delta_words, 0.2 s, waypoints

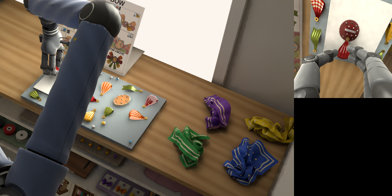R -261 1357 1408, 4 100 -3, -29 -1 -96, 28, tips 0 -26 176, 15 21 177, -15 28 178. Camera 1416, 6 73 68, 100 -8 0

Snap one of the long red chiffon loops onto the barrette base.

R down 2 close 15t500511497i500499500m500485495
